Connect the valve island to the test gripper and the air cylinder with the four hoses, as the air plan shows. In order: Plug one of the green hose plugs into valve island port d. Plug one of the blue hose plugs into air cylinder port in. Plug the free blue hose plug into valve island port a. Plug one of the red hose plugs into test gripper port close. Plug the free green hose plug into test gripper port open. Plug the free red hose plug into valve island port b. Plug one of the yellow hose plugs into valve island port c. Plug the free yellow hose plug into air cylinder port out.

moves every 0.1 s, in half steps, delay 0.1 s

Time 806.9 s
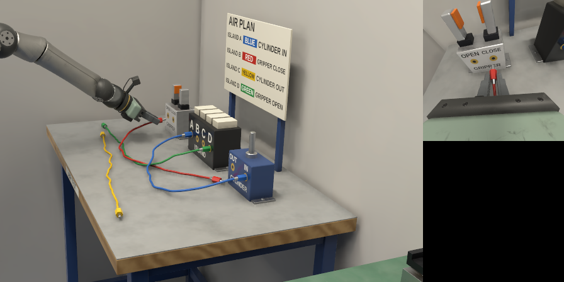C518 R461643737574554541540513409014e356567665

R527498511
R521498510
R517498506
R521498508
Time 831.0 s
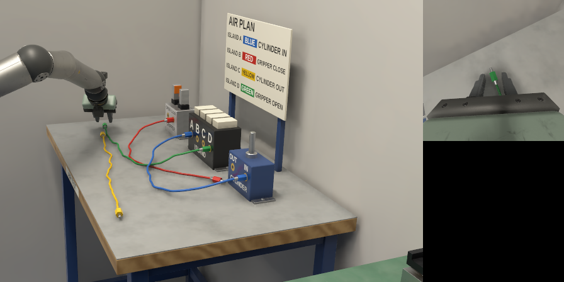C518 R411652758502575566600500498036e386578637

R500518504
hold
hold
R500500500500500500464
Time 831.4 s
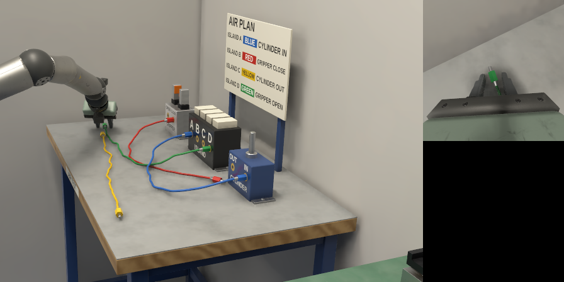C518 R411656759502575566600500497036e386580639

hold
hold
R500502500
hold
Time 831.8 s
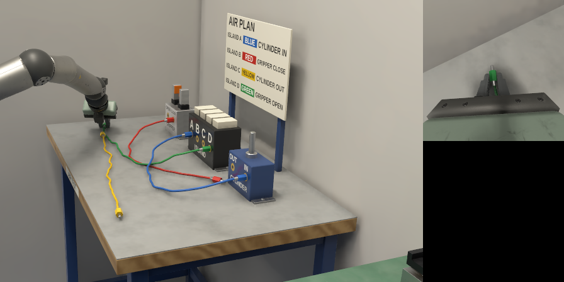C518 R411656759502575566600500497016e386580639

hold
R500496500500504500500
R502488500500508502500
R504476500502516504500
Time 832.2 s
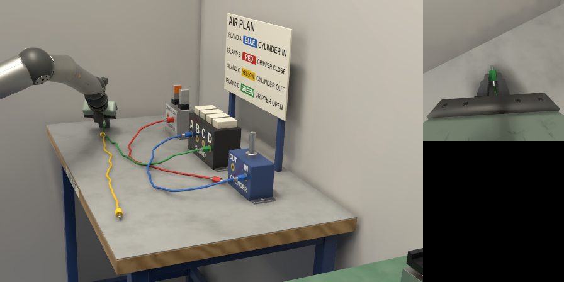C518 R411655759503575566600500495016e386579639

R508470499503522506500
R512462497503528506500
R519460494505532506500
R527460491505534508500
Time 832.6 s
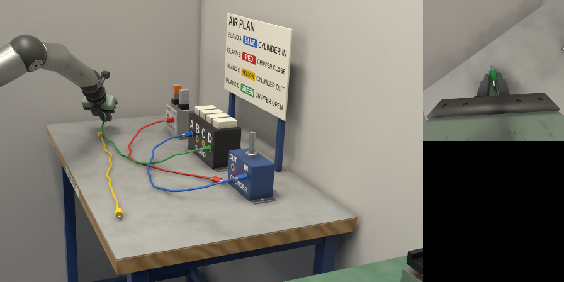C518 R413648759512573567597505477016e381571640

R535464488505534508500
R539468486505534508500
R540472484505534508500
R544478483505534508500
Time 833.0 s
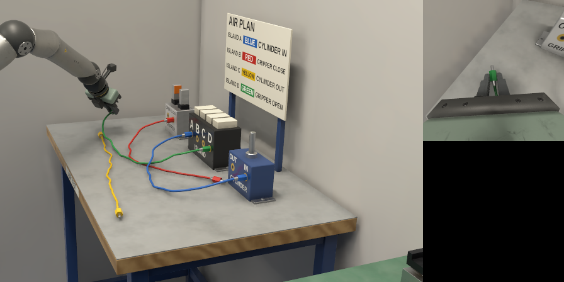C518 R421640756525572565587512453016e373562642

R546484483505534506500
R548492481505534506500
R548500481507534507500
R550506483507534507500
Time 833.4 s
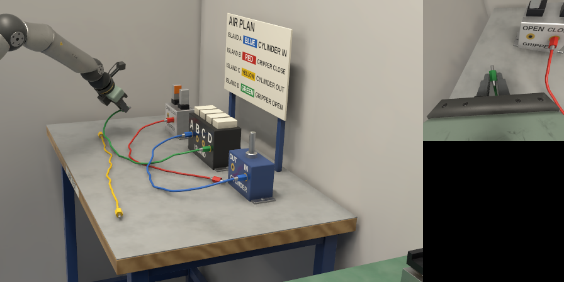C518 R431638752538571559571519432016e367558646

R551510485505536508500
R547514489505534508500e487520534
R545518491505534506500e491526533
R541520492503530506500e493528531
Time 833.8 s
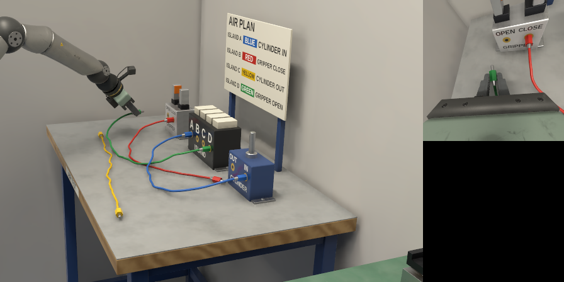C518 R442640749548571551550526417016e364561652

R534514494502524504500
R524510495502518504500
R514508499502512502500
hold
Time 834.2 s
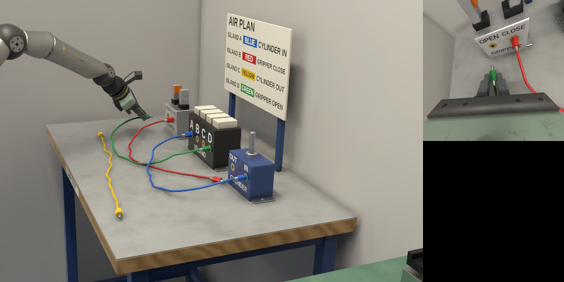C518 R449643748554572544534530411016e363566658

R502500500
hold
R500500500
R502500502
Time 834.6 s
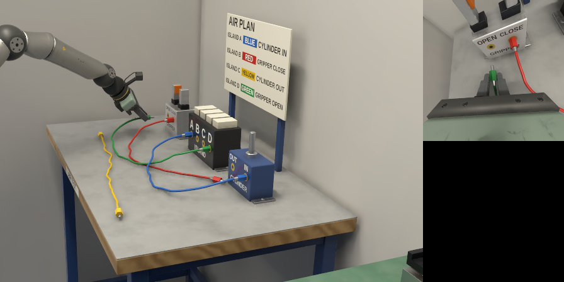C518 R450644748554572544533530410016e363567659

R510500503
R523498506
R535498510
R546498513502500500500
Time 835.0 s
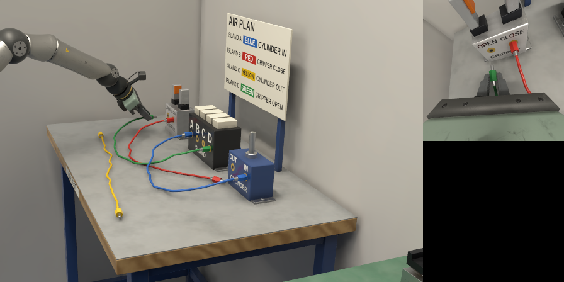C518 R453643749554572543533529410016e365569659

R542498514
R534498513
R525498511
R521500510
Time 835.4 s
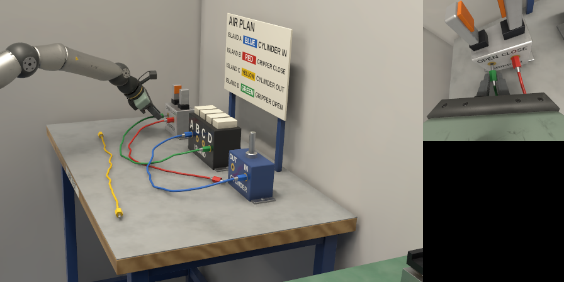C518 R461643751554572544533530411016e371579660

R515500506
R513500505
R510500503
hold
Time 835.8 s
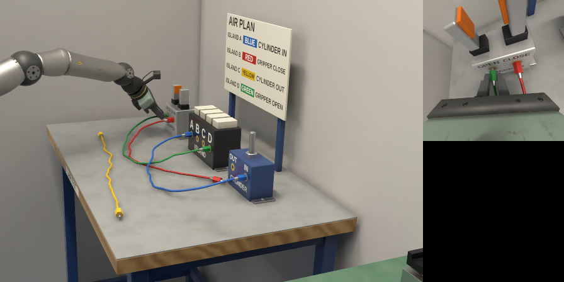C518 R464643753554572544533530411016e373585661

hold
R512498503
R519498506
R523498508
